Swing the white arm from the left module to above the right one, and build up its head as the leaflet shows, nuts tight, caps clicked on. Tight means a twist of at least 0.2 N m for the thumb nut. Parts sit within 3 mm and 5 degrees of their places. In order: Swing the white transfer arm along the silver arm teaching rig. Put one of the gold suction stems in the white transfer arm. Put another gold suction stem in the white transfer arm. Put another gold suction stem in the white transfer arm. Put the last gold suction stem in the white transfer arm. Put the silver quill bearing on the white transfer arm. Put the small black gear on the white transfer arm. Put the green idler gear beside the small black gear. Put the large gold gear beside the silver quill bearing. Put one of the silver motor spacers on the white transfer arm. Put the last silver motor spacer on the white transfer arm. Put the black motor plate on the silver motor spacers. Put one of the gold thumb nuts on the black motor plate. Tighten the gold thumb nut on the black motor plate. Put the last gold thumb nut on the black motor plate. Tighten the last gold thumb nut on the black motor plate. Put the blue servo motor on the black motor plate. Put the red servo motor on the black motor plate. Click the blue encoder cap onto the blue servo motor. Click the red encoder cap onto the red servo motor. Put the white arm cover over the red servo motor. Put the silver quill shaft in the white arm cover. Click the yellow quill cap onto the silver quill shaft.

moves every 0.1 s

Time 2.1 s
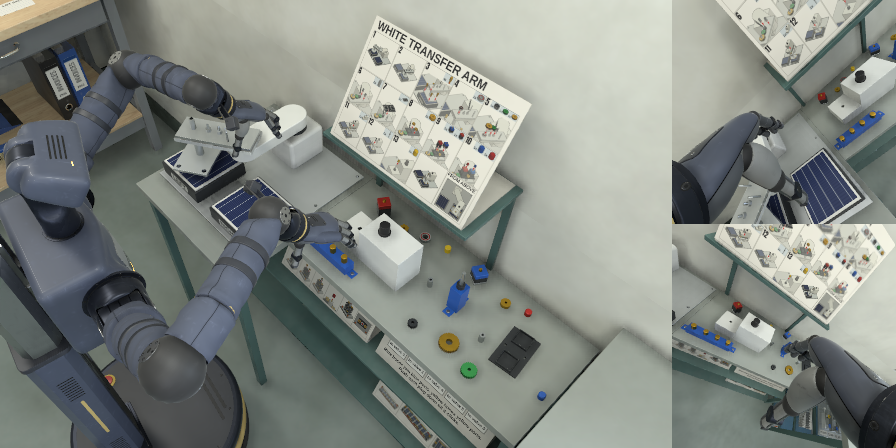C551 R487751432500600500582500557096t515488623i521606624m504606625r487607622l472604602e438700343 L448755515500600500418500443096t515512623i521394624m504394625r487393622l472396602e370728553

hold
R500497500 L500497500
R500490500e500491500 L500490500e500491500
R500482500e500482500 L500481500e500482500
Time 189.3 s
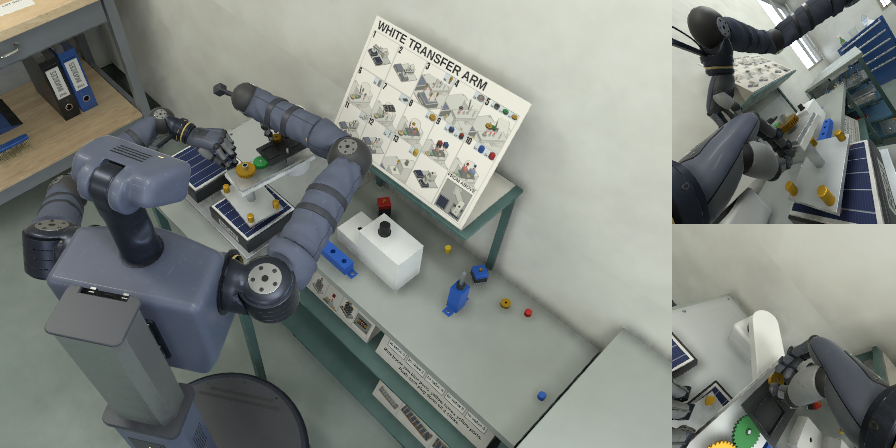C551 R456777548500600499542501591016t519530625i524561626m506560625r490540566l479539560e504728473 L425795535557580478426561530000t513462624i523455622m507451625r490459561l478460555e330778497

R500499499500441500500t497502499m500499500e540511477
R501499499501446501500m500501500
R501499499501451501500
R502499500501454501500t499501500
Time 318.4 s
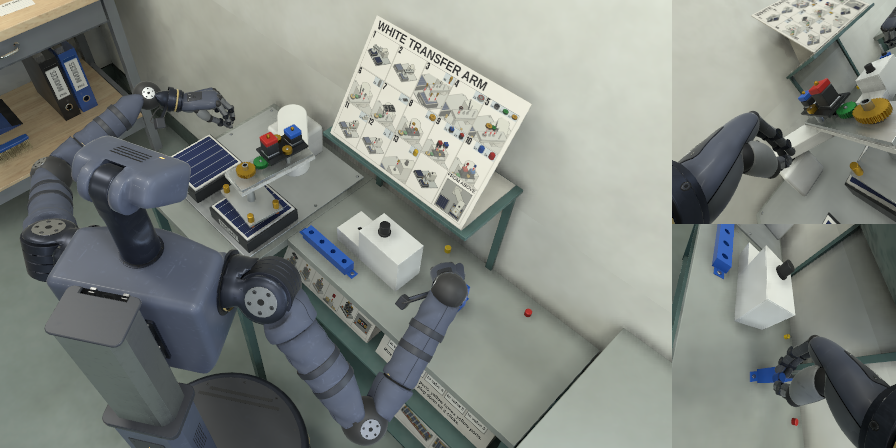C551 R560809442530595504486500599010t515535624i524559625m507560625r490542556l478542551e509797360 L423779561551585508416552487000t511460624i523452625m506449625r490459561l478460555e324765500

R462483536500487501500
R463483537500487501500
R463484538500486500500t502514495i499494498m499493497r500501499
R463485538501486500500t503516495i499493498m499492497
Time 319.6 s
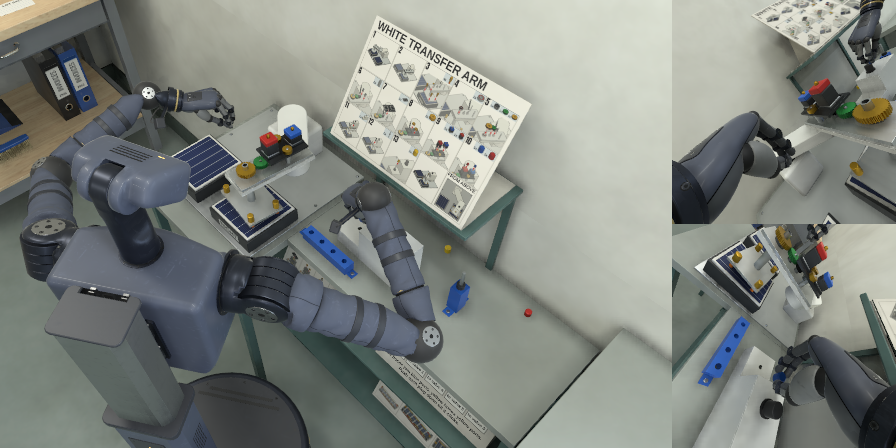C551 R510793490525596515445501584009t516536624i524560625m506560625r490543556l478542551e538778394 L423779561551585508416552487000t511460624i523452625m506449625r490459561l478460555e324765500

R459490535e494512557
R458487535e485516563
R457484534501501500500t499510497i499494498m500494497
R458482534501503500500t499509497
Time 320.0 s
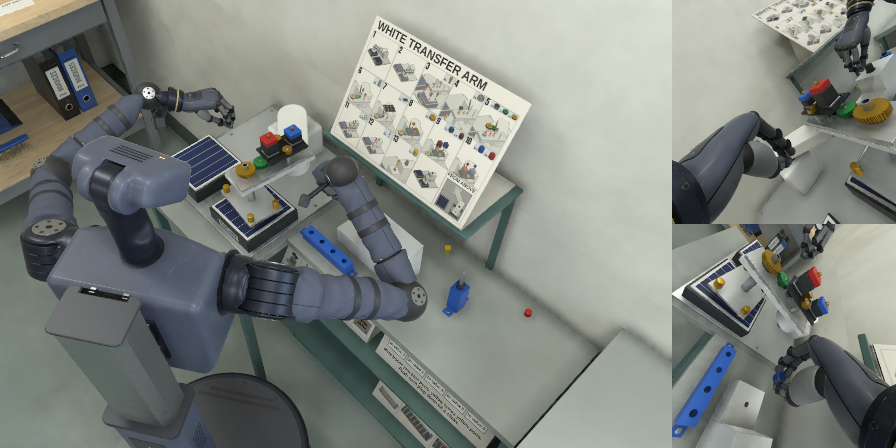C551 R492787505525596515445501584009t515536624i524560625m506560625r490543556l478542551e533783421 L423779561551585508415552487000t511460624i523452625m506449625r490459561l478460555e324765500

R461479535501504500500
R464476536501505500500t500510497m500494498
R468474538501506500500
R472473540501507500500t500512497
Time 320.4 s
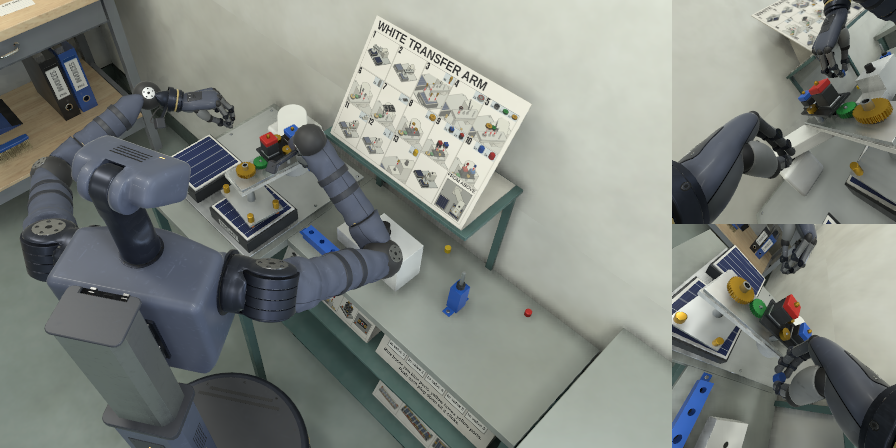C551 R478777521526596514452501588010t515535624i524559625m506560625r490543556l478542551e522781447 L423779561551585508416552487000t511460624i523452625m506449625r490459561l478460555e324765500

R475472541501507500500
R478471542501507500500t500513496m500493497
R482473543500507500500t501515495i498493498m500492497
R485478542500506500500t501516494m500492496
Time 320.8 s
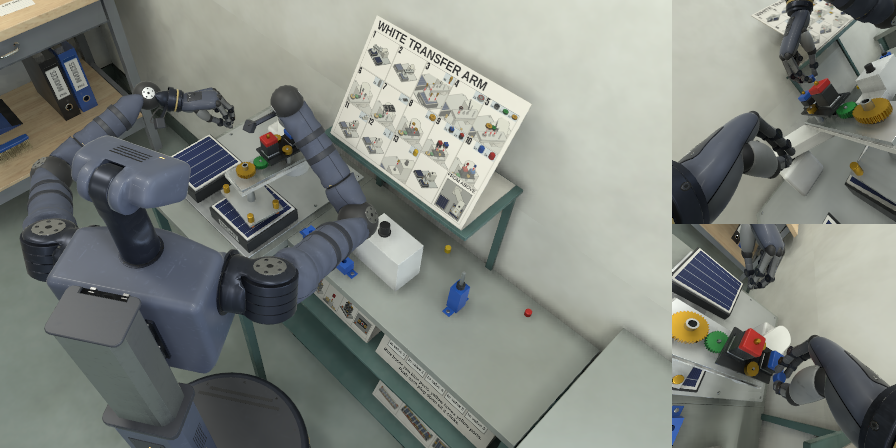C551 R469765540528596510462501593009t515536624i524560625m506560625r490543556l478542551e508770466 L422779561551585508416552487000t511460624i523452625m506449625r490459561l478460555e324765500

R489486535501505500500t501515494
R494498520i498492497
R499506507
Rt500513496m500492497
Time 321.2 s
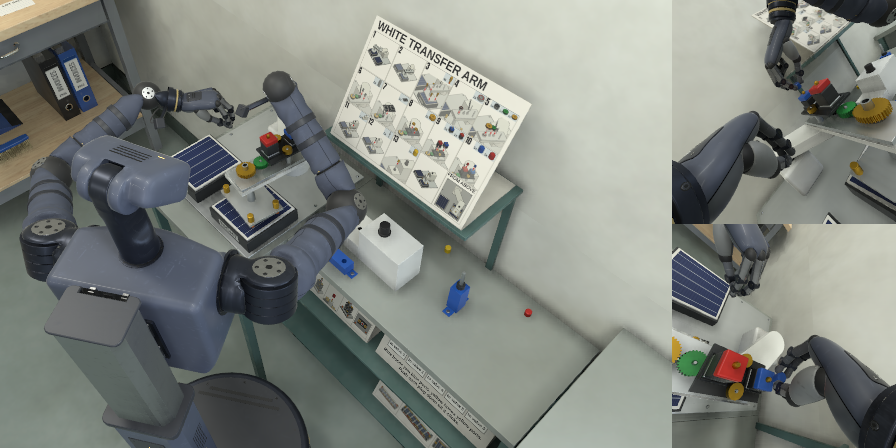C551 R467765547528595510465501594009t515536624i523559625m506560625r490543556l478542551e502765471 L422779561551585508416552487000t511460624i523452625m506449625r490459561l478460555e324765500

Rt500510497i499495498m500494498
hold
hold
R500501500500501503500
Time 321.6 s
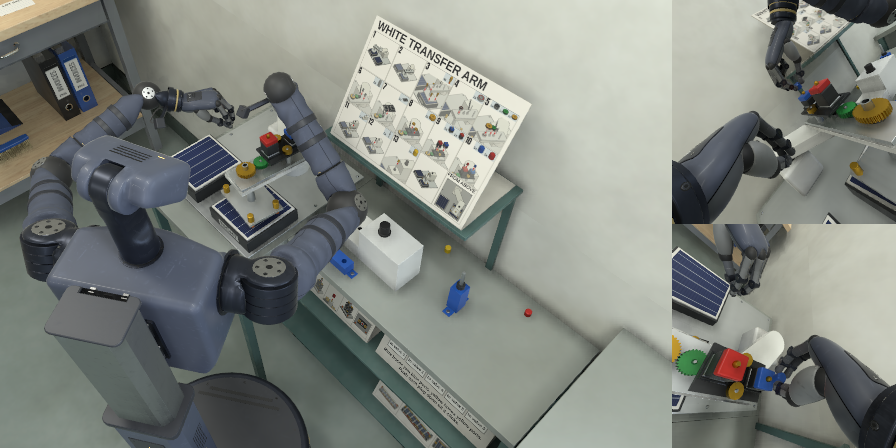C551 R467765547528596510465500594010t515535624i524559625m506560625r490543556l478542551e503766471 L422779561551585508416552487000t511460624i523452625m506449625r490459561l478460555e324765500

R501502500499501506500
R501502500498500507500
R501501500498500507500
R501502499498500506500
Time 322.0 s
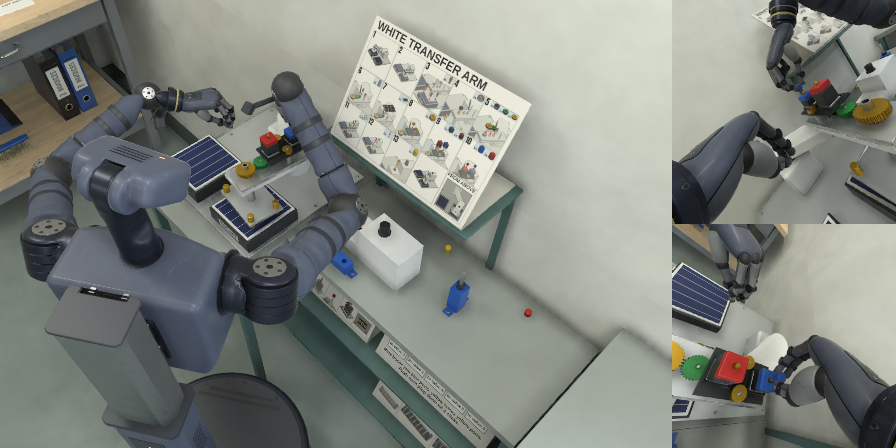C551 R467765547518598508466499594010t515535624i524559625m506560625r490543556l478542551e503767470 L423779561551585508416552487000t511460624i523452625m506449625r490459561l478460555e324765500

R501502499498500506500
R501502500499500507500
R501501500499500506500
R501502500499500504500
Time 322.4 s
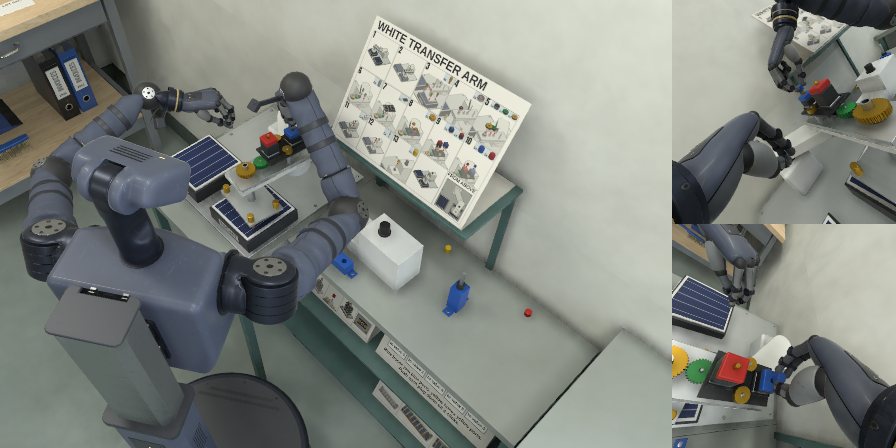C551 R467766547509599506466498594010t515535624i524559625m506560625r490543556l478542551e503769469 L423779561551585508416552487000t511460624i523452625m506449625r490459561l478460555e324765500

R500502500
R500502500
R500502500
R500502500
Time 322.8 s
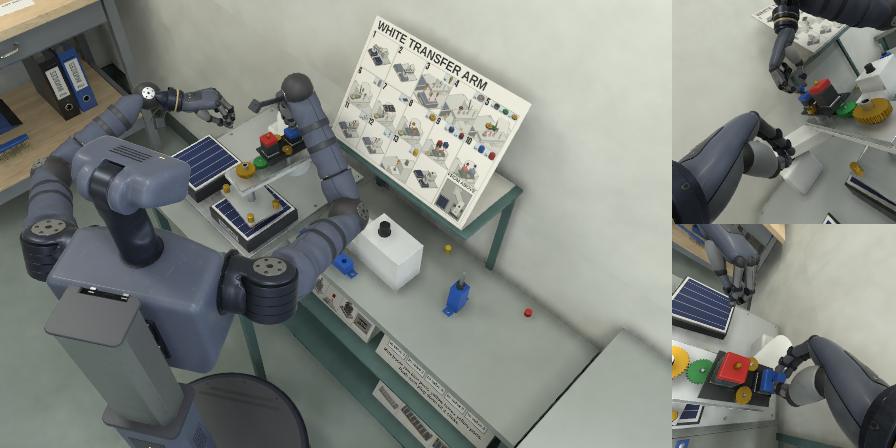C551 R467767547508599506466498594010t515535624i524559625m506560625r490543556l478542551e503770469 L423779561551585508416552487000t511460624i523452625m506449625r490459561l478460555e324765500

R500502500
R500503500
R500503499
R500502499
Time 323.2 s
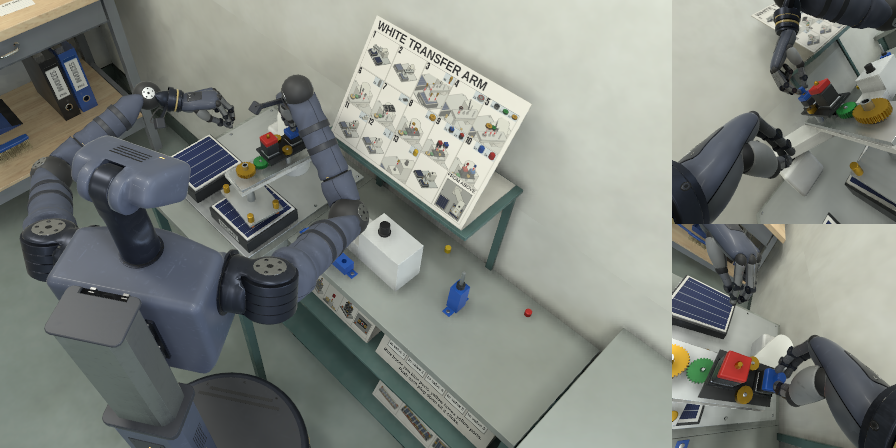C551 R467769547508599506466498594010t515535624i524559625m506560625r490543556l478542551e503770469 L423779561551585508416552487000t511460624i523452625m506449625r490459561l478460555e324765500

hold
hold
hold
R501500500498500504500t500517494i499492498m500491496r500500501
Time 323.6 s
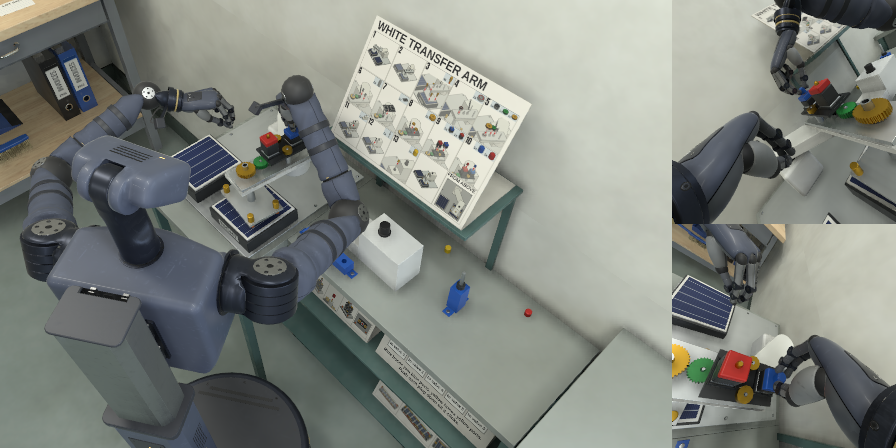C551 R467769547508600505466498594010t515535624i524559625m506560625r490543556l478542551e503771469 L423779561551585508416552487000t511460624i523452625m506449625r490459561l478460555e324765500

R502500501497500508500t500516494m500492496
Rt500505498i499498499m500497499r500500499
R500501500500500502500t500499500i499501500m500501500r500500499
Rt501497500i500503500m500502500
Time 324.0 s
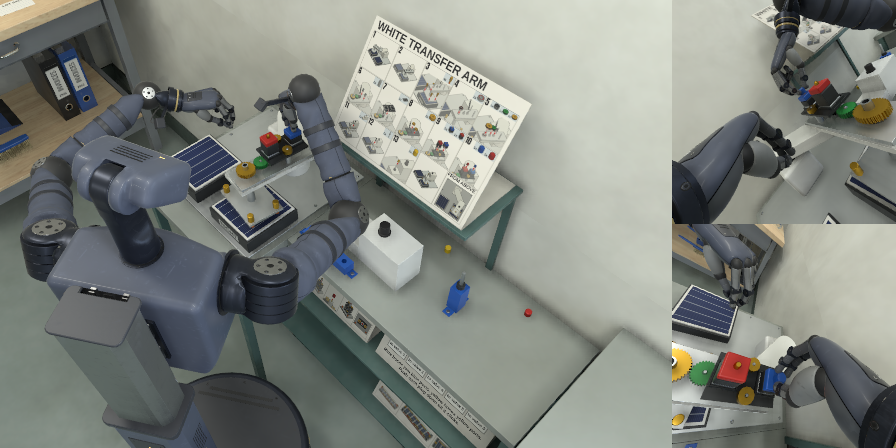C551 R467769547501600503466497594012t514533624i523560625m506561625r490543556l478542551e503771468 L423779561551585508416552487000t511460624i523452625m506449625r490459561l478460555e324765500

R500499500t501497500i500504500m500504500
R500492501498500501500t501497500
R500487502496500501500t500504500i500496500m501496500r500498510l501497509
R500490502i500496500m501496500
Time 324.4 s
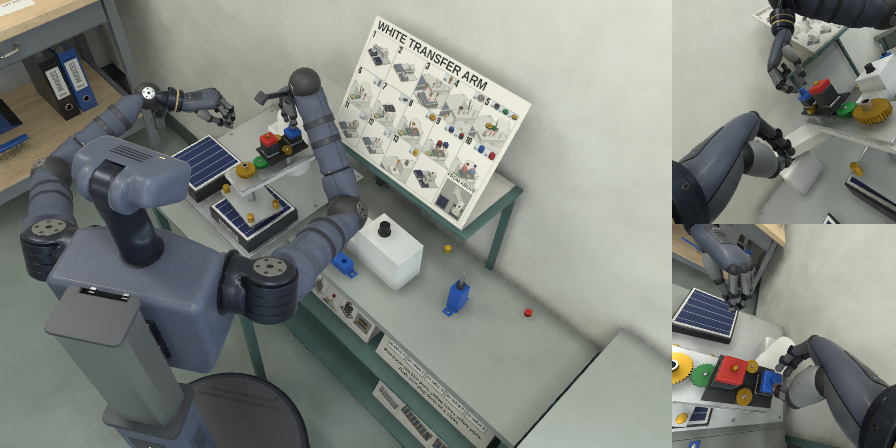C551 R467766548500600500466500594013t515533624i524561625m506562625r490541561l479540555e502769470 L423779561551585508416552487000t511460624i523452625m506449625r490459561l478460555e324765500

Ri500496500m500495500
Rt500504500i500496500m500495500
Rt500503500i500496500m500495500r500500501
R500503499t500504500i500496500m500495500
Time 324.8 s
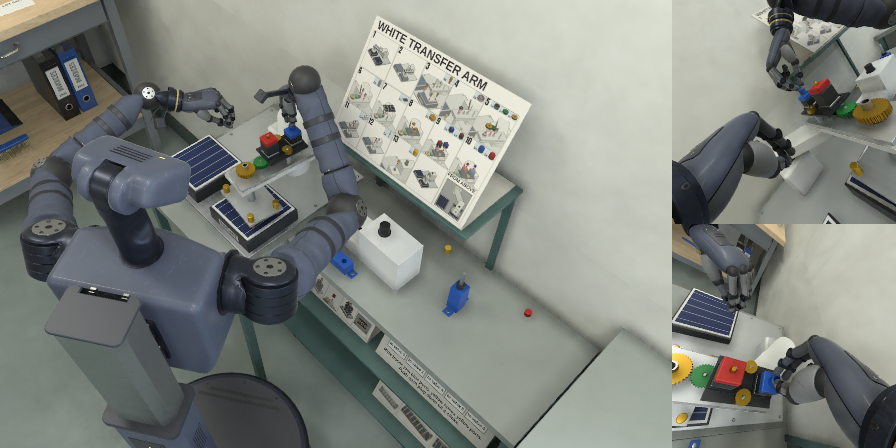C551 R467765548500600500466500594003t515538624i524556625m506555625r490540566l479539560e502768470 L423779561551585508416552487000t511460624i523452625m506449625r490459561l478460555e324765500

R500507499t500504500i500496500m500495500
R500509500t500504500i500496500m500496500
R501511500t500501500i500498500m500501500
R501513500t501507498i499497499m500498500r500500499l500500499
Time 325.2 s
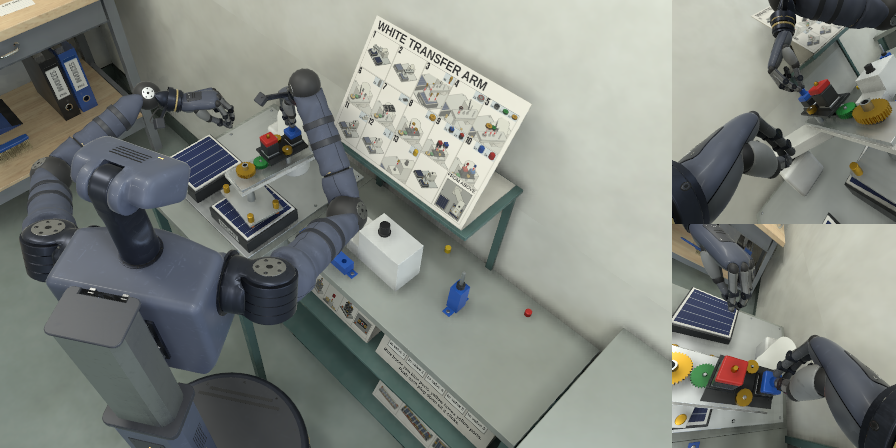C551 R467767548500600501466499594000t515541624i524552625m506552624r490540566l479539560e502769470 L422779560551585508416552487000t511460624i523452625m506449625r490459561l478460555e324765500

R501515500m500498500r500500498l500500498
R501516501t501506498
R501515501r500500498l500501498
R501511501
R501506502
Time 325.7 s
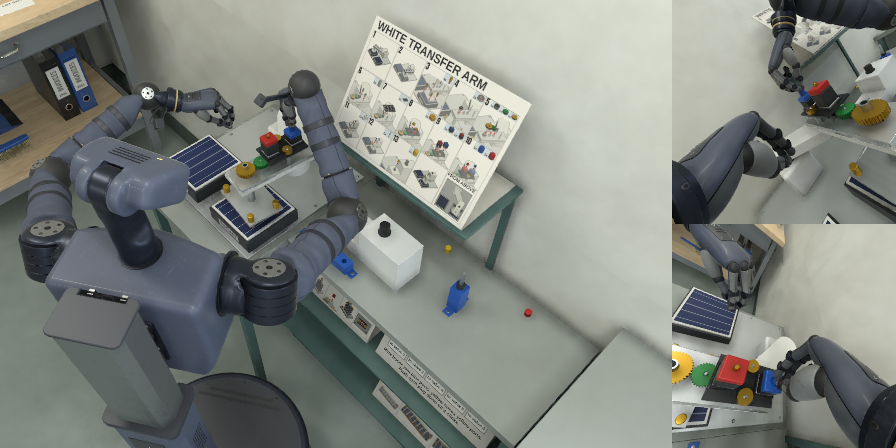C551 R467767547500600501466499594000t514542624i523551625m506550624r490540563l478540557e503769469 L422779560551585508416552487000t511460624i523452625m506449625r490459561l478460555e324765500

R501501502
R501497501i500499499
Rt500501499i500503500m500504500
R500498500t500492500i501509500m500510500r500500502l500500501
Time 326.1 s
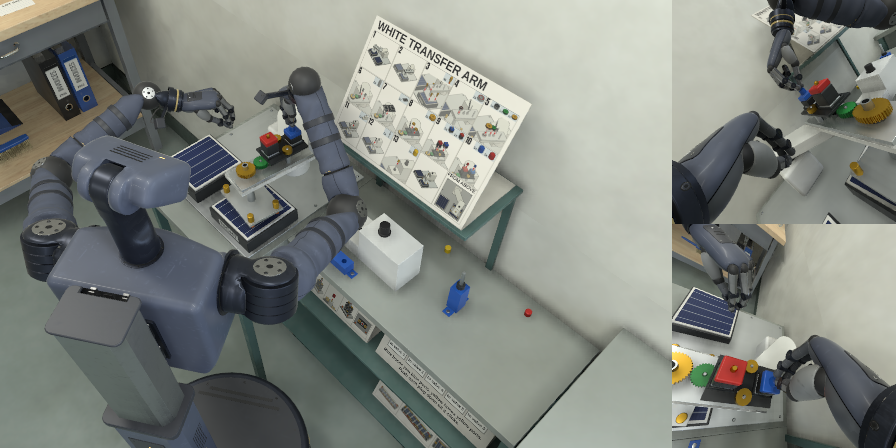C551 R467766548500600500466500594000t515542624i523552625m506551625r490540563l478540557e502768470 L423779561551585508416552487000t511460624i523452625m506449625r490459561l478460555e324765500

Rt500486501i501512501m500514501l500499503
Rt500487501i500511501m500512501r500500502
hold
R500501500500499500500t500497500r500500501
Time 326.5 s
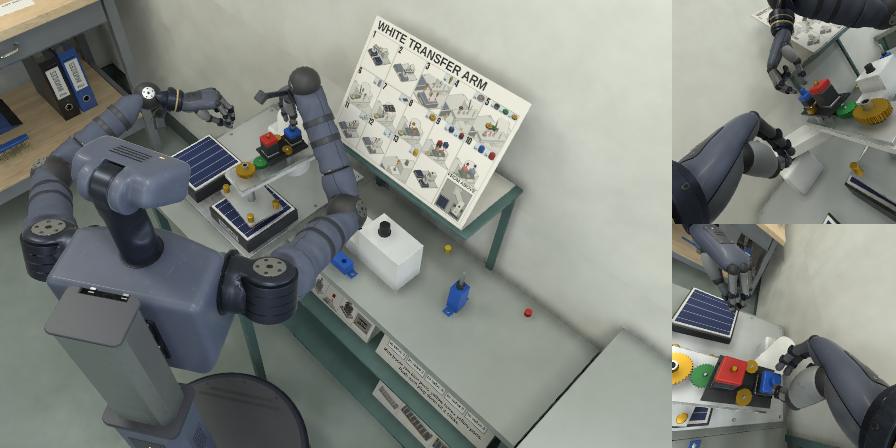C551 R467766548500600500466500594022t515529624i524565626m506566625r490540565l478539560e502768470 L423779561551585508416552487000t511460624i523452625m506449625r490459561l478460555e324765500

R500507499i500501500
R500513499500500500500
R500510500
hold
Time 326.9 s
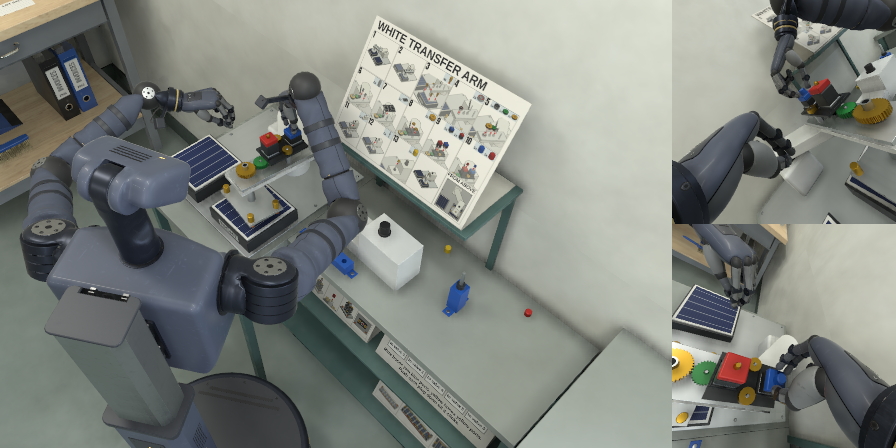C551 R467770548500600500466500594023t515528624i524566626m506566625r490540566l478539560e502770469 L423779561551585508416552487000t511460624i523452625m506449625r490459561l478460555e324765500

R500500500
hold
Rt500505500i500495500m500496500
Ri500494500m500495500
Rt500505500i500494500m500495500
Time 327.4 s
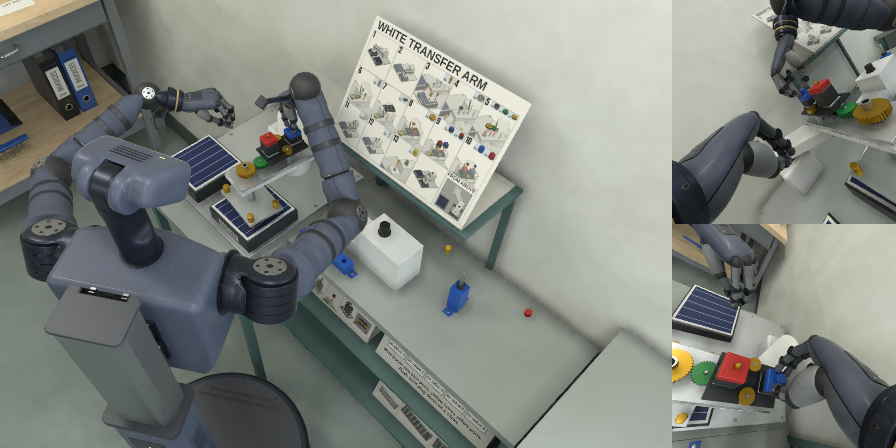C551 R467770548500600500466500594016t515531625i524561626m506562625r490540566l478539560e502771469 L423779561551585508416552487000t511460624i523452625m506449625r490459561l478460555e324765500

Rt499500500i500494500m500495500
Rt500499500i500494500m500495500
Ri500493500m500499500
Rt500506499i499498499m500499499
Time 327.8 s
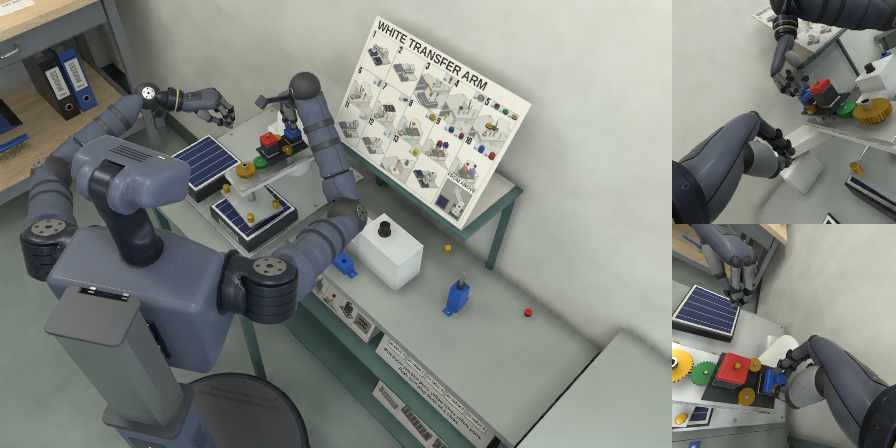C551 R467770548500600500466500594013t515530625i524556627m506559626r490540566l478539560e502770469 L422779561551585508416552487000t511460624i523452625m506449625r490459561l478460555e324765500

R501497499t501514497i499496498m500496498r500500498l501501498
R501494499t501515495i499496497m500495497r500500497
R500494500i499494497m499494497r500500497l501501497
Rt501514495i498493497m499492496r500500497
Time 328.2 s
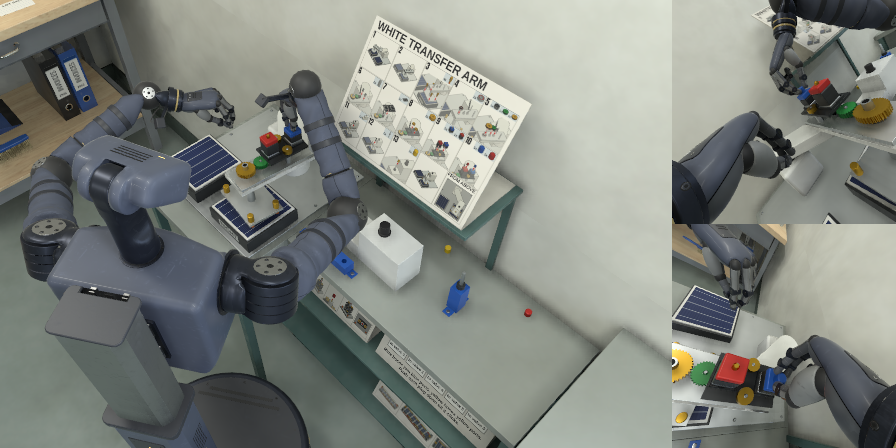C551 R467768548500600500466500594010t515534624i524557625m506560625r490540563l479540557e502770469 L423779561551585508416552487000t511460624i523452625m506449625r490459561l478460555e324765500

Rt501515495i498492497r500500497l500500498
Rm500491496r500500497l500500498
Rr500500497l500500498
Ri498492497l500501498
R500500500t501516495r500501497l500501498
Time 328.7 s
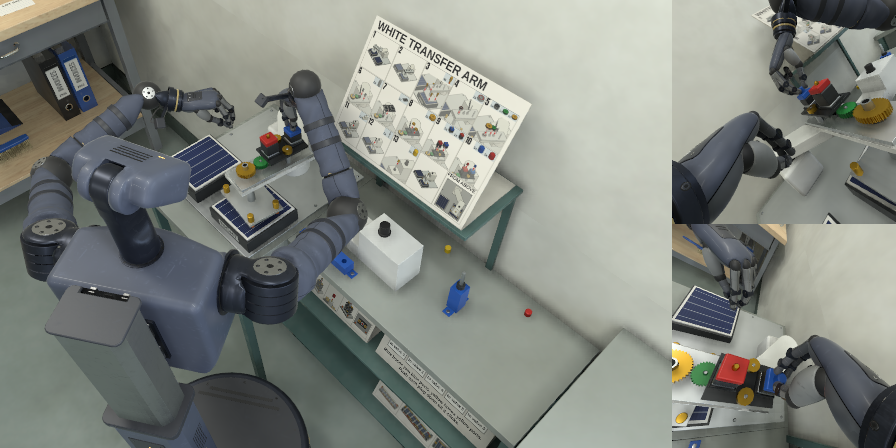C551 R467768548500600500466500594009t515534624i524556625m506559625r490540559l479540554e502770470 L423779561551585508416552487000t511460624i523452625m506449625r490459561l478460555e324765500

R500502500
R501503499l500501498
R501502499t501512497i499494498m500494498
Rt500504499i500498499m500498499l500499500
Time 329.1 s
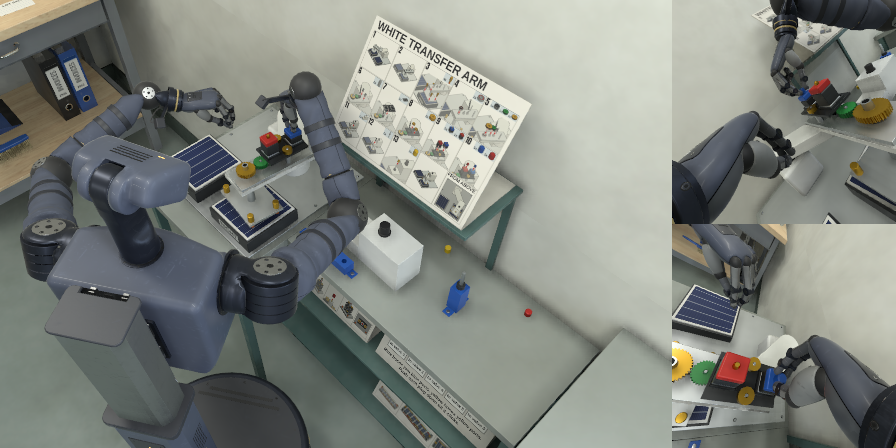C551 R467770548500600500466500594009t515534624i524557625m506560625r490541557l478542552e503770469 L423779561551585508416552487000t511460624i523452625m506449625r490459561l478460555e324765500

Rt500499500i500501500m500501500r500500501l500499501
Rt500498500i500502500m500502500
R500498499t500497500i500503500m500503500
R501487493t500497500i500504500m500504500
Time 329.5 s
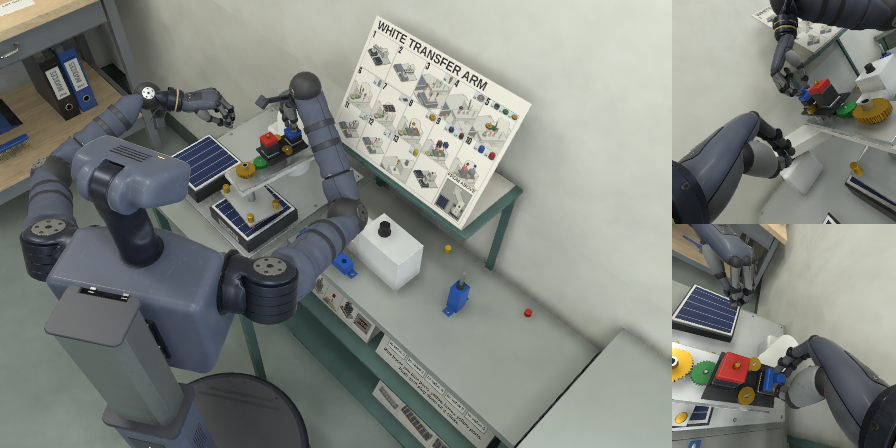C551 R467769548500600500466500594015t515531624i524559625m506562625r490541558l478541553e503770469 L422779561551585508416552487000t511460624i523452625m506449625r490459561l478460555e324765500

R502478483500499500500i499506500m500503500r500500502l501500502
R505485465500498500500t500497500i499507500m500504500r500500503l500500503
R509500450500497500500r500500504l500500503e528514476
R514513445t500498500r499500504l500500503e538518464
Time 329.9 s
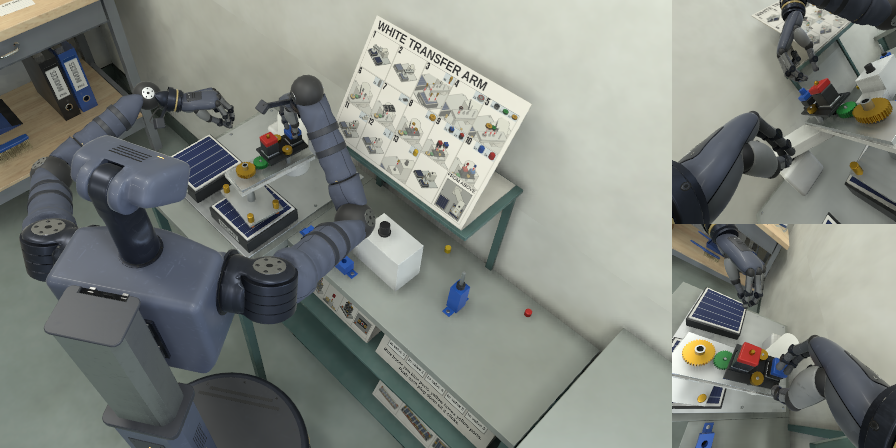C551 R469764534500600501464499593024t515528624i524566625m506567625r490541561l478541556e509772464 L422779561551585508416552487000t511460624i523452625m506449625r490459561l478460555e324765500

R517521446500498501500e544514455
R520528450500498501500r500500502e541516449
R523533455r500500502l500500501
R528536461
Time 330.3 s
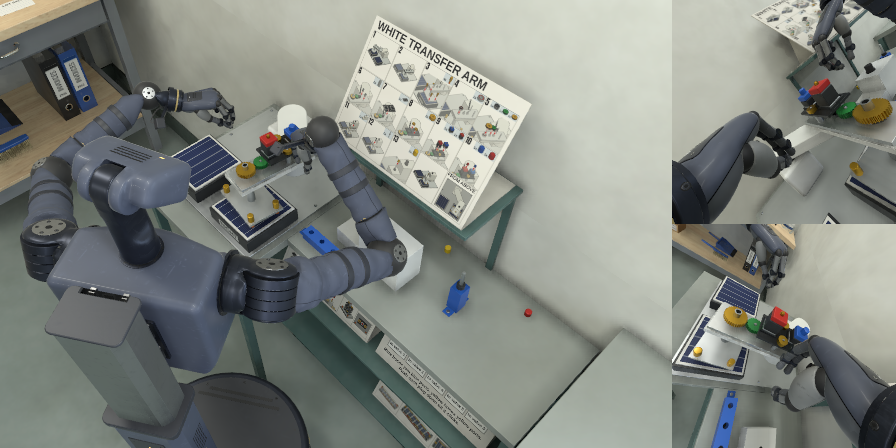C551 R477775513500600502462498592026t515527624i524567625m506567625r490541564l478541558e525779443 L423779561551585508416552487000t511460624i523452625m506449625r490459561l478460555e324765500

R532537465499502501500l500499501
R537535467500504500500r500499501
R541531469500505500500
R544524468500506500500l501499501e516494434
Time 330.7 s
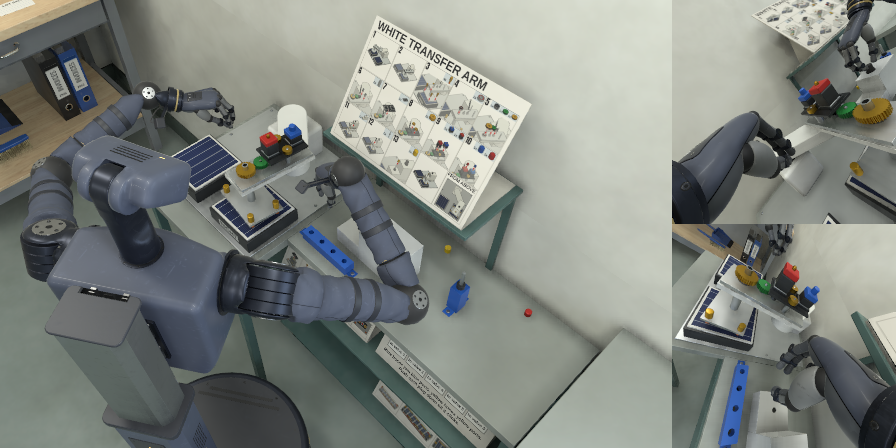C551 R493790498499600503466497594026t515527624i524567625m506568625r490540566l478540559e535783415 L423779561551585508416552487000t511460624i523452625m506449625r490459561l478460555e324765500

R545517467500508500500e509495437
R546512466500509500500e502496441
R547508465499510500500e495501446
R547505463499512500500e486510453
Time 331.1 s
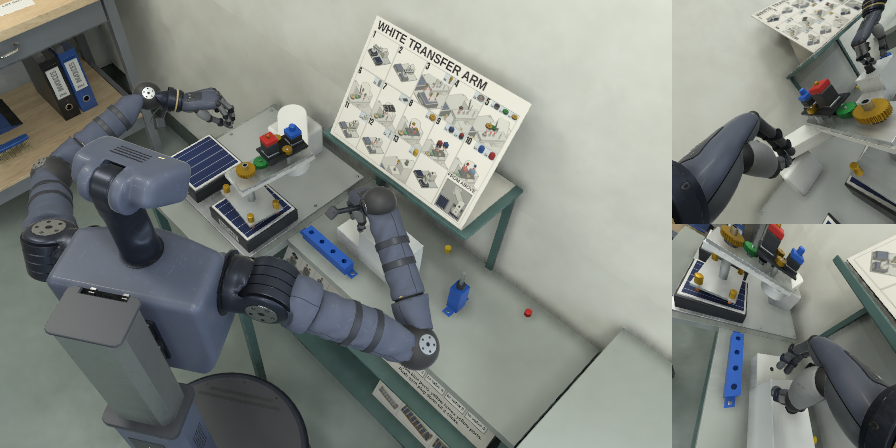C551 R512795484499600504479496598026t515527624i524567625m506568625r490540566l479539560e536782389 L423779561551585508416552487000t511460624i523452625m506449625r490459561l478460555e324765500

R546503462499514500500e480518460
R545504460500515500500
R543506459499517499500
R541509458499519499500
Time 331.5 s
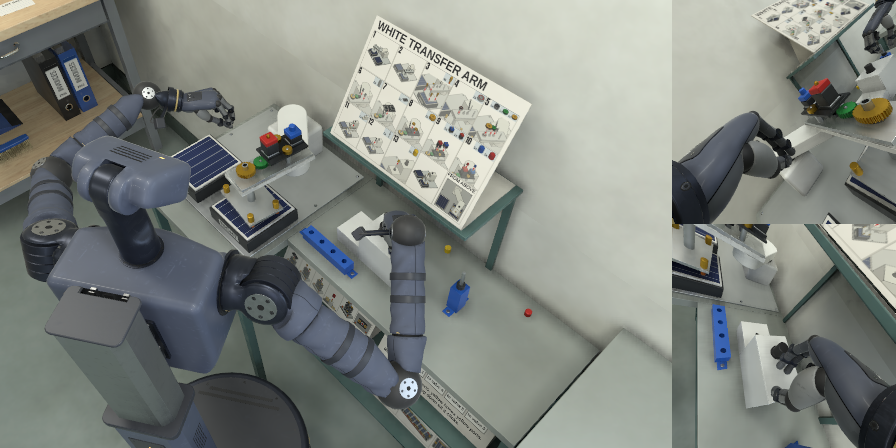C551 R531796467500600504501496600026t515527624i524567625m506568625r490540566l479539560e525790373 L423779561551585508416552487000t511460624i523452625m506449625r490459561l478460555e324765500

R538511459499520500500
R534513461499520500500
R532514464499520500500
R532514468500521500500
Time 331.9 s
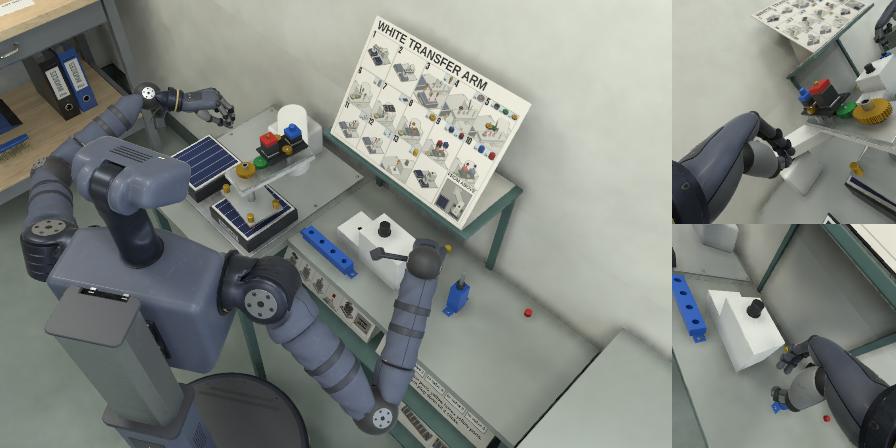C551 R546801450502600504529496595026t515527624i524567625m506568625r490540566l479539560e513796363 L423779561551585508416552487000t511460624i523452625m506449625r490459561l478460555e324765500

R533514471500521500500
R534514475500520500500
R535514479500520500500
R537515484500521500500
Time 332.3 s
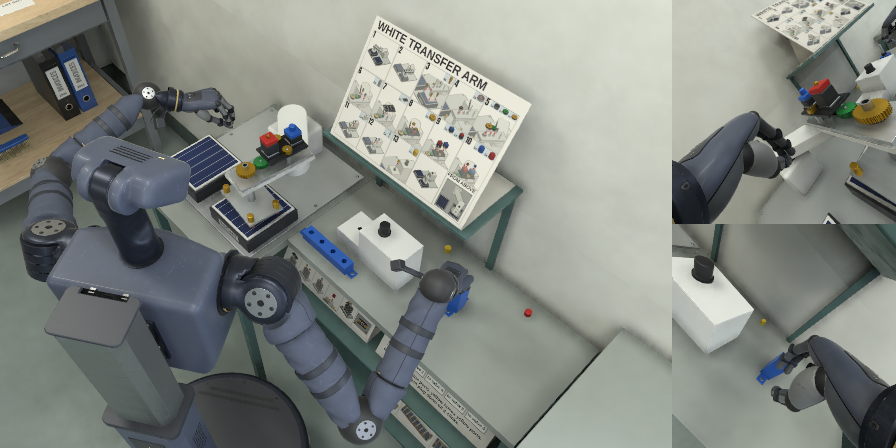C551 R561807438502600504557495582026t515527624i524567625m506568625r490540566l479539560e507800361 L423779561551585508416552487000t511460624i523452625m506449625r490459561l478460555e324765500

R538515488500521499500
R540516494500520499500
R542518500500520499500
R544519505500520499500
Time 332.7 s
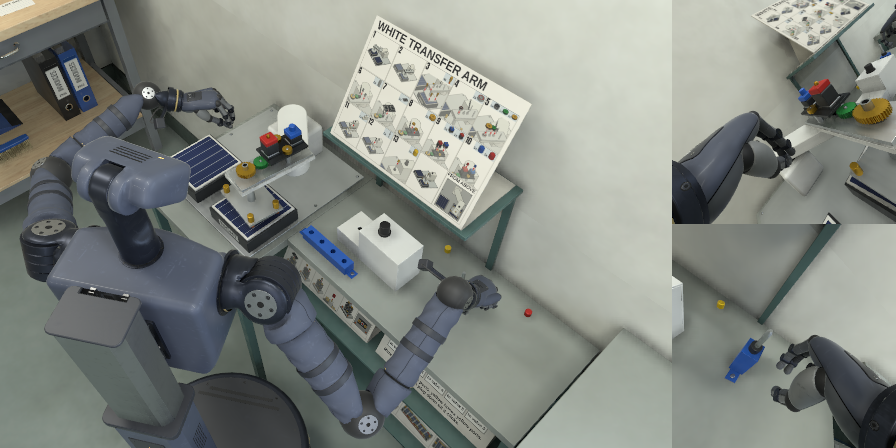C551 R578814435504600504579495562026t515527624i524567625m506568625r490540566l479539560e509801365 L422779561551585508416552487000t511460624i523452625m506449625r490459561l478460555e324765500

R545520509500521499500
R546519511500521499500
R547518511500520499500
R547518510500520499500
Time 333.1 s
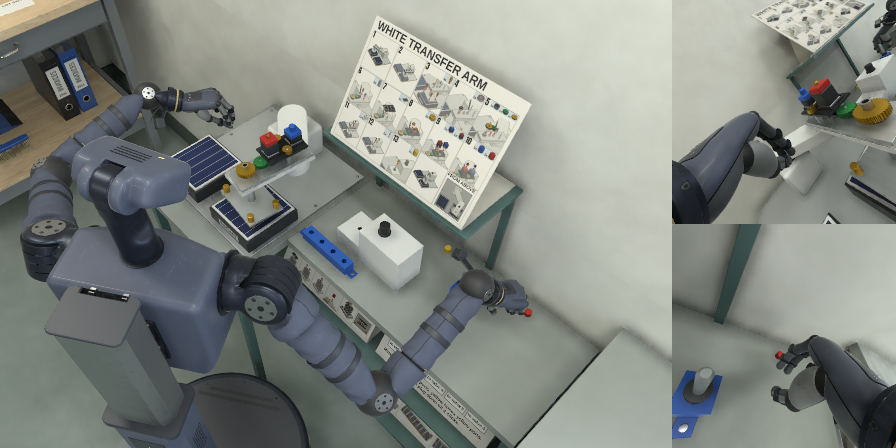C551 R598822438505600502593495535026t515527624i524567625m506568625r490540566l479539560e517801377 L423779561551585508416552487000t511460624i523452625m506449625r490459561l478460555e324765500

R545518510500520498500
R539519510500517498500
R530519510500514498500
R516512507500508499500
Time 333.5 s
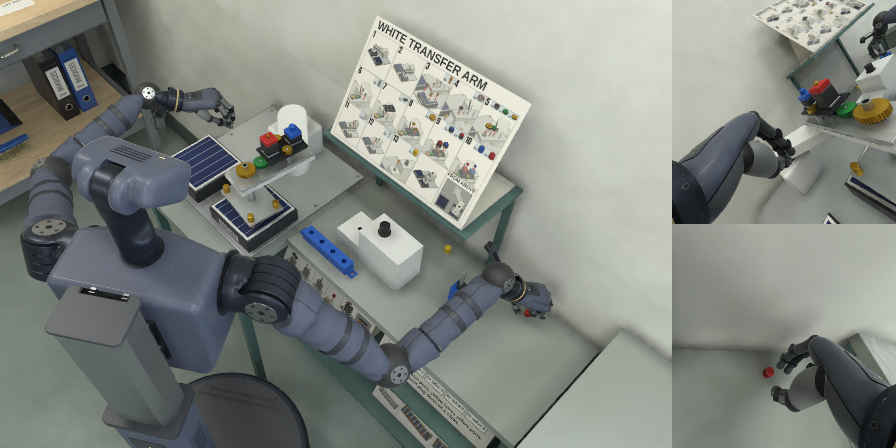C551 R615830441506600500599494511026t515527624i524567625m506568625r490540566l479539560e524798391 L423779561551585508416552487000t511460624i523452625m506449625r490459561l478460555e324765500

hold
R500500501
hold
R500501501
